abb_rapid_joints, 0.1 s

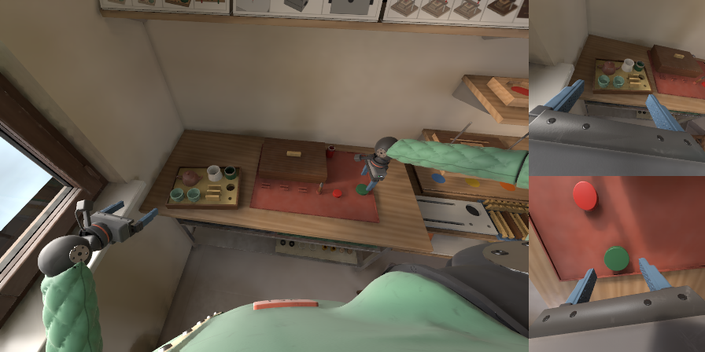R joints 36 76 -68 100 72 -62 -50, 587 -607 87, 0 0 -100, 97 -24 0, 76. L joints -20 12 15 140 43 -66 -24, 532 295 287, 78 -37 -50, -43 -90 0, 110. Torso joints 917. Base. Head -13 52. Camera 130 -22 869, 60 -14 -79, -22 -97 0
T_ROB_R: MoveAbsJ [35.9,76.5,-68.1,99.9,71.5,-61.5,-50.2], vmax, fine, tool0;
T_ROB_R: g_MoveTo 75.8;
T_ROB_L: MoveAbsJ [-20.1,11.9,14.8,140.3,43.1,-66.4,-23.8], vmax, fine, tool0;
T_ROB_L: g_MoveTo 110.0;
Set_torso [917.2];
Set_base [0.0,0.0,0.0];
Set_head [-12.9,52.1];

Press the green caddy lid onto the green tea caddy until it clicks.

T_ROB_R: MoveAbsJ [35.1,75.9,-68.4,98.7,71.1,-60.4,-50.5], vmax, fine, tool0;
Set_base [0.0,0.1,0.0];
Set_head [-12.8,52.0];
